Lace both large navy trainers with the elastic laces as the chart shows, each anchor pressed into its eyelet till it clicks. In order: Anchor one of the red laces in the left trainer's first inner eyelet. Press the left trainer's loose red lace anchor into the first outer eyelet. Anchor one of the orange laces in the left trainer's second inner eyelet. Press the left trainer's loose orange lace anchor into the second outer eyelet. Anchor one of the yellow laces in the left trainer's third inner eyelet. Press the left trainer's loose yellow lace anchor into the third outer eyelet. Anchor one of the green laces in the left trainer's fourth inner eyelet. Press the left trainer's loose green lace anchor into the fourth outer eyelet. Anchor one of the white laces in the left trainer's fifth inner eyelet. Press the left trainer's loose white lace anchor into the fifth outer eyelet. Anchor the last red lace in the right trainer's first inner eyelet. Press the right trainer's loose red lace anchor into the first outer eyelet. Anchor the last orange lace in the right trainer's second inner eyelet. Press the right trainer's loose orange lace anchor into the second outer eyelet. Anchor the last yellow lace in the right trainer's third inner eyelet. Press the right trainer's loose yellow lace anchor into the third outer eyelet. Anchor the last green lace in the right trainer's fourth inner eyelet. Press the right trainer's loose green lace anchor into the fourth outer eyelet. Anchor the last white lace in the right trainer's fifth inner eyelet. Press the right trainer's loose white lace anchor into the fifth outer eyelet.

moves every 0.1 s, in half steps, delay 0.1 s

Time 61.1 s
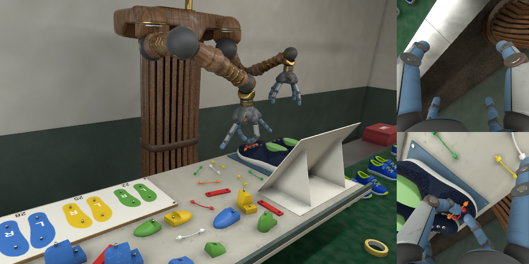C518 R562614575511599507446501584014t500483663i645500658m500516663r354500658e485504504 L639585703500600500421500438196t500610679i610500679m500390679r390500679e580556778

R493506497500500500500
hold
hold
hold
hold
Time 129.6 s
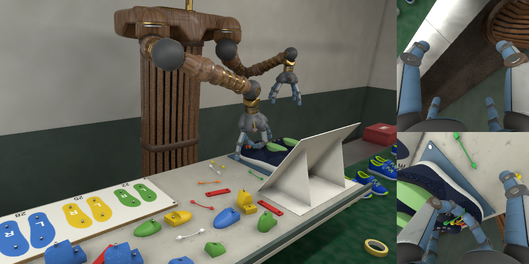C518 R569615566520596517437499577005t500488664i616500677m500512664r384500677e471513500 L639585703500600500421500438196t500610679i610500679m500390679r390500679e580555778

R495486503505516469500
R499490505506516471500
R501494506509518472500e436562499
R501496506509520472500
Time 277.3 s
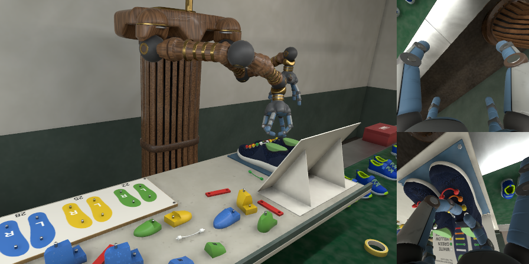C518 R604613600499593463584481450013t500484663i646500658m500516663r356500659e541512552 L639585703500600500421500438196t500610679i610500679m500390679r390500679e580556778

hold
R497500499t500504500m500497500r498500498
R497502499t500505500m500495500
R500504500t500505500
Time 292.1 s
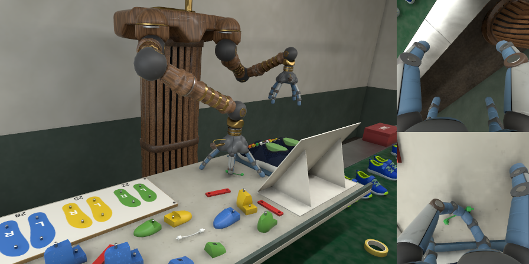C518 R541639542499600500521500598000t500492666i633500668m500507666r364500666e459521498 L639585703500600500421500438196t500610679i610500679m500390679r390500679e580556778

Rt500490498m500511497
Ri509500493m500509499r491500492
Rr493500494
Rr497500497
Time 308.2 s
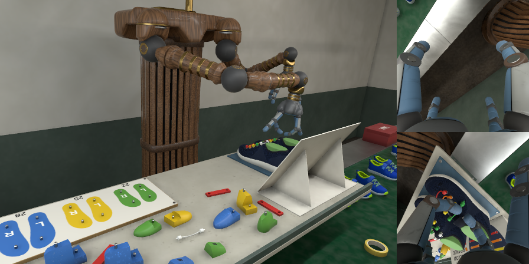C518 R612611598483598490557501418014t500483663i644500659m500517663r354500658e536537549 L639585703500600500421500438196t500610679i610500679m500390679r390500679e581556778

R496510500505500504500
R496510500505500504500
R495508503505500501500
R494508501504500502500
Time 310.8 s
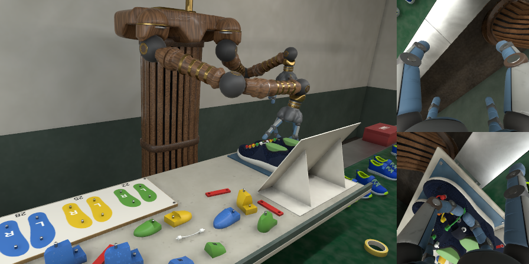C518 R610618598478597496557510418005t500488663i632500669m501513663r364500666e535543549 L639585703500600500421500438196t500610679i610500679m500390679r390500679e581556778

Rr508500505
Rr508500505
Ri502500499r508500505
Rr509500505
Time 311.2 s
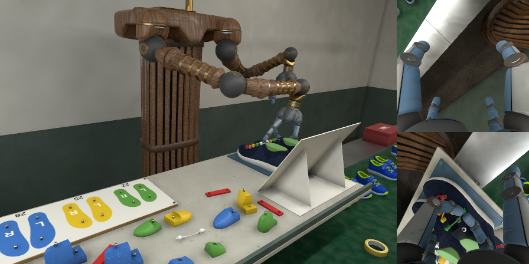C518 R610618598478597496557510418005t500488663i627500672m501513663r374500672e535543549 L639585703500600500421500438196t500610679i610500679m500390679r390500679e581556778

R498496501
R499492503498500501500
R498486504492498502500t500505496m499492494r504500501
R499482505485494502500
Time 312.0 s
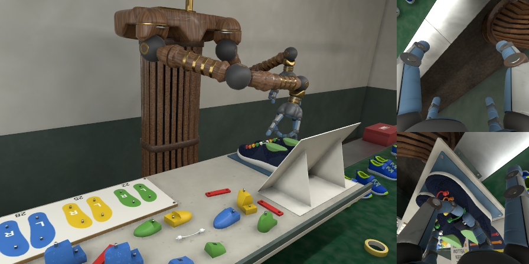C518 R610613599474594477562498421005t500488663i629500671m501513663r384500677e541535557 L639585703500600500421500438196t500610679i610500679m500390679r390500679e580556778

R495488499472484512500e539454568
R492490498472484512500e534460568
R488494496473484514500e530470569
R491496496473484514500e523474570
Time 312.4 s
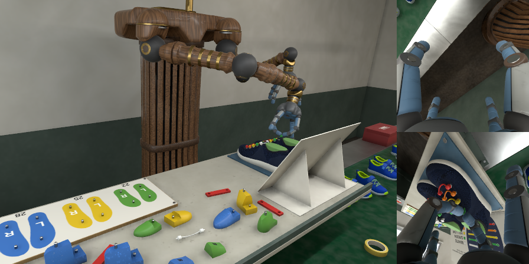C518 R609611597470583454571488431005t500488663i629500671m501513663r384500677e548525569 L639585703500600500421500438196t500610679i610500679m500390679r390500679e581557778

R490496499475484513500e521478569
R489496497476486510500e518492561
R489498497484490508500e511502542
R492502498491494505500
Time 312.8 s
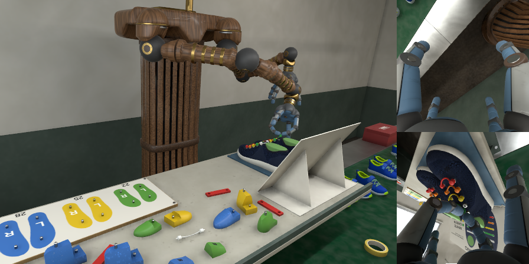C518 R608611596468571437579483442005t500488663i629500671m501513663r384500677e553520581 L639585703500600500421500438196t500610679i610500679m500390679r390500679e581556778

hold
R495502499
hold
R496498500
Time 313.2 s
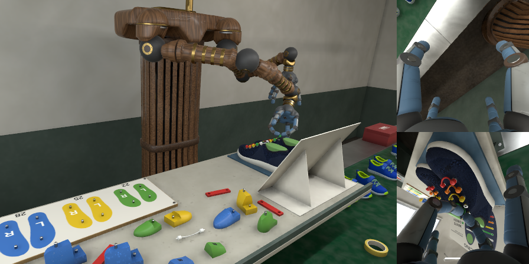C518 R607611595468569435581483443005t500488663i629500671m501513663r384500677e553520584 L639585703500600500421500438196t500610679i610500679m500390679r390500679e581556778

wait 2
R498498501
Rt500504497m499493495
R497500502r499500499
Ri501500499m499494495r498500499
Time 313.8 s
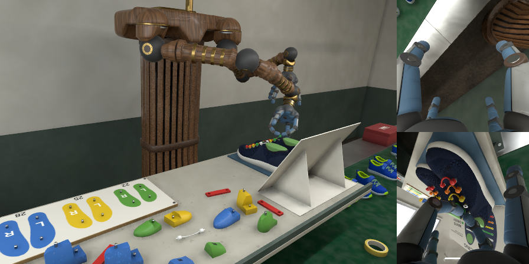C518 R608611596468569435581483443005t500488663i629500671m501513663r384500677e553520584 L639585703500600500421500438196t500610679i610500679m500390679r390500679e581556778

R496502500i502500498m499494496r496500498
R496504498t500503498r495500498
R496504498i499500500r495500498
R497502499i496500502r496500498
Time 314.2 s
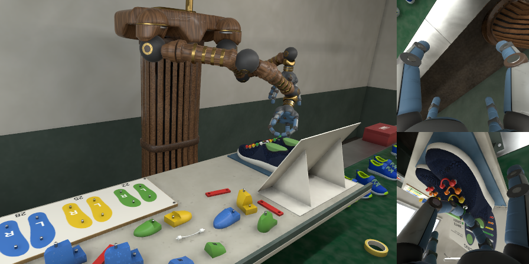C518 R607612596468569435581483443005t500488663i630500670m500513663r381500676e553521584 L639585703500600500421500438196t500610679i610500679m500390679r390500679e581556778

Rm500495496r497500498
R497502499i496500502
R498502501i498500501r498500499
R499502503
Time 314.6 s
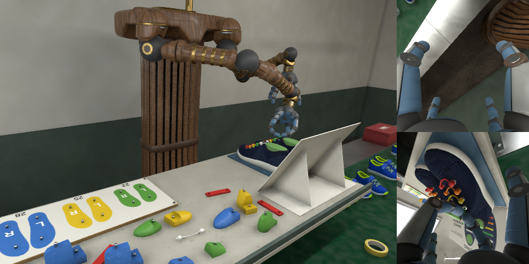C518 R608612595468569435581483443005t500488664i626500672m499512663r376500673e553521584 L639585703500600500421500438196t500610679i610500679m500390679r390500679e581556778

R499502503
hold
R497500502
R496500500
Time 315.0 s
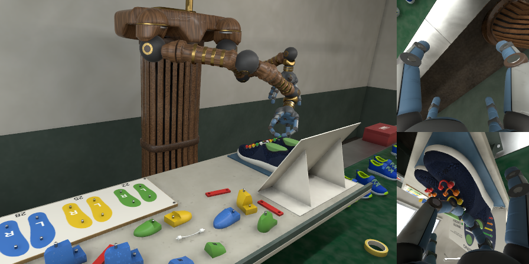C518 R608613596468569435581483443005t500488664i625500672m499512663r375500673e553522585 L639585703500600500421500438196t500610679i610500679m500390679r390500679e581556778

Ri501500500m502495497r499500499
hold
Rt500505496i502500499m502494496r498500499
Rt500509493m501487491r498500499
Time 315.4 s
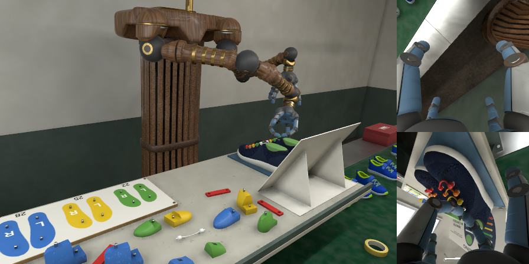C518 R608613596468569435581483443005t500488664i626500672m499512663r375500672e553522585 L639585703500600500421500438196t500610679i610500679m500390679r390500679e581556778

Rt500513489i499500500m501481484r501500501
R497500499t500514487i496500502m501479482r506500503
R496502498i494500503r507500504
R496504498i492500504r506500503
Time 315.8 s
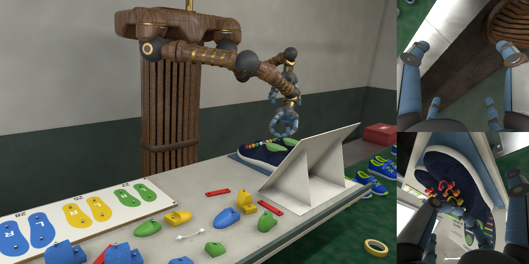C518 R608613596468569435581483443005t500488663i625500672m500512663r375500673e553522585 L639585703500600500421500438196t500610679i610500679m500390679r390500679e581556778

R496506498i493500503r506500503
R495508496t500514488
R495508496
R497508495i498500501r502500501
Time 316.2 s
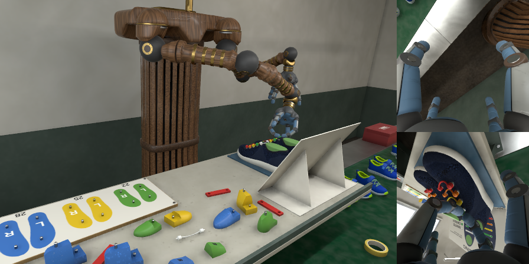C518 R608614596468569435581483443005t500488663i617500676m500513663r382500676e553523585 L639585703500600500421500438196t500610679i610500679m500390679r390500679e581556778

R495508496
R495506496
hold
hold
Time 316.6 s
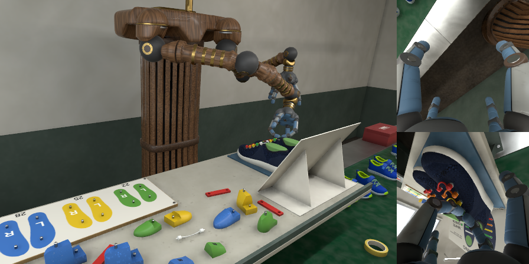C518 R608614596468569434581483443005t500488663i615500677m500513663r384500677e553523585 L639585703500600500421500438196t500610679i610500679m500390679r390500679e581556778

R497498499
hold
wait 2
R496498500
hold
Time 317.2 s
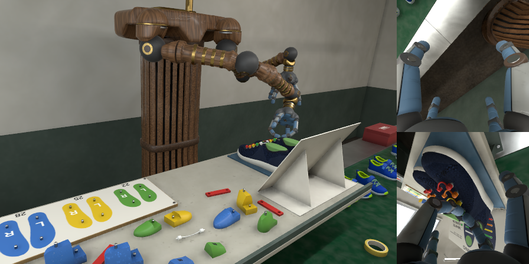C518 R608614596468569435581483443005t500488663i615500677m500513663r384500677e553523585 L639585703500600500421500438196t500610679i610500679m500390679r390500679e581556778

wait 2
Rt500512490m500482486
R496502498t500505496m500493495
R495504496t500499500m500501500
hold
R495504496t500497500m500502500
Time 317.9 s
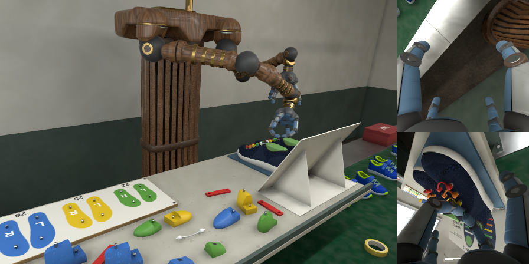C518 R608614596468569435581483443005t500488663i615500677m500513663r384500677e553523585 L639585703500600500421500438196t500610679i610500679m500390679r390500679e581556778

Rt500496501m500503500
Rt500493501i504500498m500506500r496500498
Rt500492502i515500492m500504500r484500491
Rt500492502i517500491r480500488
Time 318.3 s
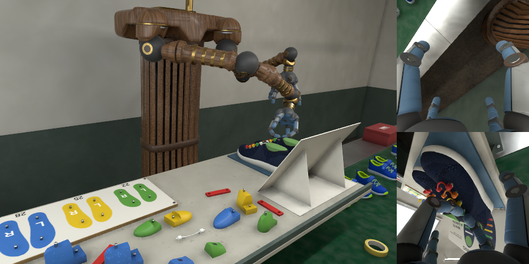C518 R608615595468569435581483443010t500487661i616500677m500516663r383500677e553523585 L639585703500600500421500438196t500610679i610500679m500390679r390500679e581556778

R494502501t500493503i521500487r484500490
Rt500493504i517500488r486500490
R493498504t500493505r489500492
R493494504t500493506i506500495r492500494
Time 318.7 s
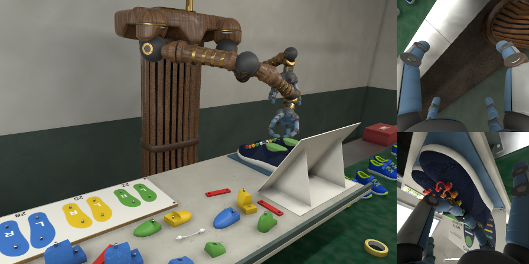C518 R608615595468569435581483443015t500484660i639500663m500518663r363500664e553523585 L639585703500600500421500438196t500610679i610500679m500390679r390500679e581556778

R493480504499500498500t500493506i503500497
R492462502499502498500t500493506r499500499e503468505
R486438488497506495500t500499502e502438492 Le503500498
R477418474494512490500t500504498r499500498e493430469
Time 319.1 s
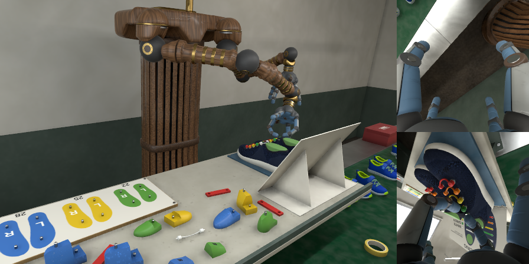C518 R608611595469569435580482443022t500477666i645500658m500518663r355500659e553520584 L639585703500600500421500438196t500610679i610500679m500390679r390500679e581556778

R470404458493516485500t500505497e484426447
R463402446494518483500t500504497r496500496
R451416434497518483500r497500497e463446412
R440434427501516486500r497500497e453454402
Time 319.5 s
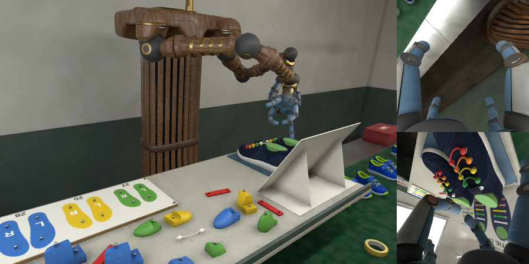C518 R602592587470569434572471437018t500481664i645500658m500518663r358500662e549502571 L639585703500600500421500438196t500610679i610500679m500390679r390500679e581557778

R427456418507514489500r497500497e440460393
R418472410510512489500r497500497e425460387
R414482404513510490500r497500497e413464387
R414484404514508489500e401466389
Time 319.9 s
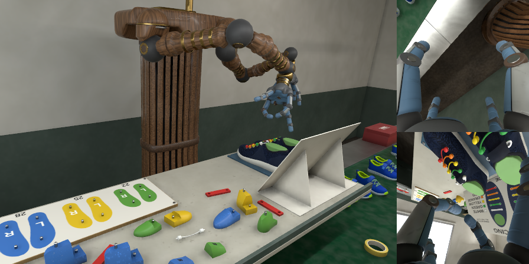C518 R588582570472575440562467429017t500482663i645500658m500518663r360500663e535491546 L639585703500600500421500438196t500610679i610500679m500390679r390500679e581557778

R414484404514508489500r493500494e394470398
R414484404513510490500e388474407
R415484406513510490500r492500493e378476414
R416486408514508489500r497500497e373480425
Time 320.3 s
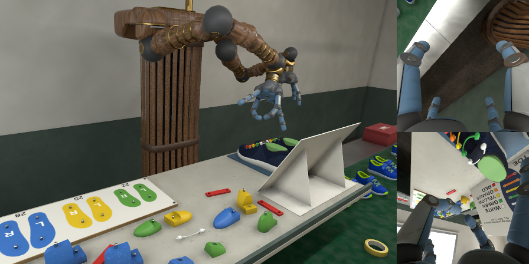C518 R570579549476583449555469423017t500482663i645500658m500518663r357500660e511484523 L639585703500600500421500438196t500610679i610500679m500390679r390500679e580557778

R418488407514508489500e366482433
R418490407513510490500e365488443
R423500404513510490500e369498453
R432512399514510489500e374510461
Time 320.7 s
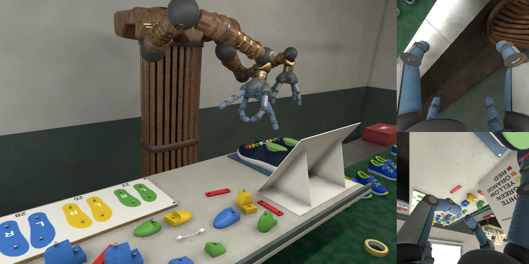C518 R552577529481589460548473416017t500482663i645500658m500518663r354500657e481479508 L639585703500600500421500438196t500610679i610500679m500390679r390500679e580557778

R440524393514510489500e383524468
R444530391513512490500e394532475
R447534392513512490500e403536482
R447534392513510490500e408536487
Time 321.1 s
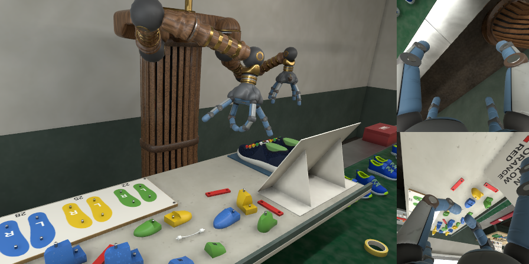C518 R539581506485595471539479410017t500482663i645500658m500518663r354500657e454483501 L639585703500600500421500438196t500610679i610500679m500390679r390500679e580557778

R448532394513510490500e418540491
R448532394513512490500e429544494
R449534395513512490500e437546496
R449534395514510489500e445548498
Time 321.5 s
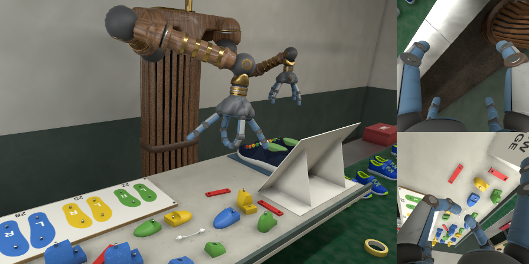C518 R529589483490598483530486406017t500482663i645500658m500518663r354500657e435492499 L639585703500600500421500438196t500610679i610500679m500390679r390500679e580557778

R448534394513510490500e453546500
R446536395513512490500e465550500
R448536398511510491500e478550499
R450534406508508490500e487546498
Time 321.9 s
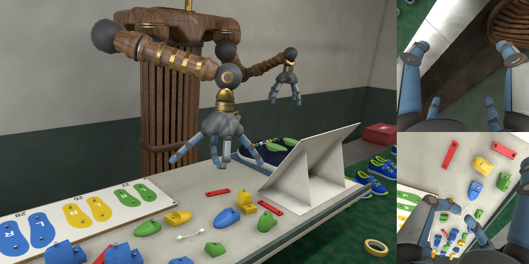C518 R518597460496600495521496402017t500482663i645500658m500518663r354500657e425502498 L639585703500600500421500438196t500610679i610500679m500390679r390500679e580557778

R457530421505506492500e495540499
R461528435501504497500e502530499
R466526448e508524498
R471522456e508516498
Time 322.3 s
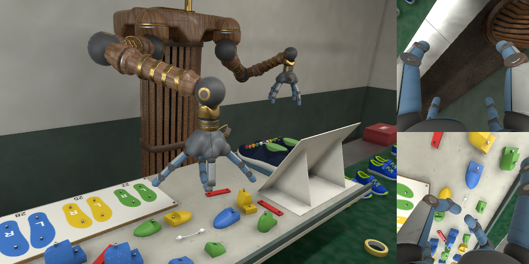C518 R508605442501600501516501401017t500482663i645500658m500518663r354500657e423511498 L639585702500600500421500438196t500610679i610500679m500390679r390500679e580557778

R478518471
R484510482
R492504491
hold
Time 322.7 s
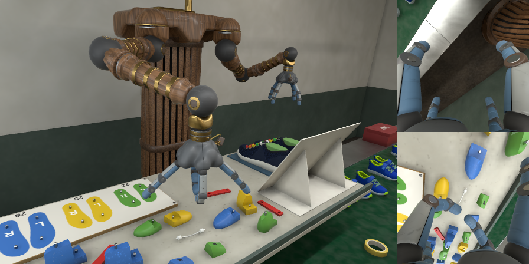C518 R503609435501600500516500401017t500482663i645500658m500518663r354500657e423514498 L639585702500600500421500438196t500610679i610500679m500390679r390500679e580557778

hold
hold
hold
R498512501500498500500
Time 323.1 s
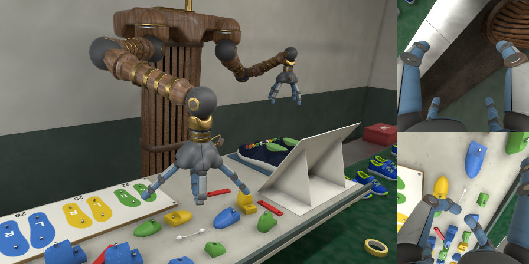C518 R503609434501600500516500401017t500482663i645500658m500518663r354500657e423514498 L639585703500600500421500438196t500610679i610500679m500390679r390500679e580557778

R499528503
R501550502500496500500
R501564502500494500500
R502570503500494500500e519540500
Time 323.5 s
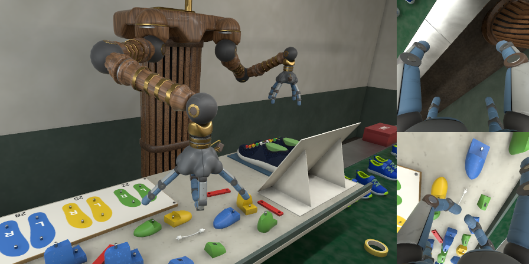C518 R503615434500600500518500402017t500482663i645500658m500518663r354500657e425519498 L639585703500600500421500438196t500610679i610500679m500390679r390500679e580557778

R502568503500494500500e522536501
R502554503e519532500
R502536503499498498500e512524500
R501516502
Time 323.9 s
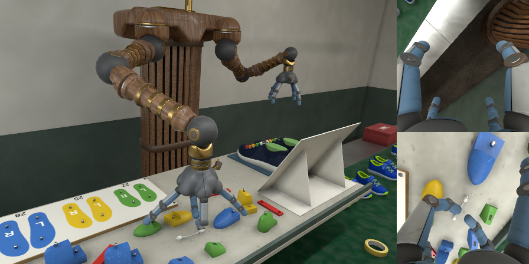C518 R504629435500600501522501402017t500482663i645500658m500518663r354500657e428527498 L639585702500600500421500438196t500610679i610500679m500390679r390500679e580557778

hold
hold
hold
R498504504
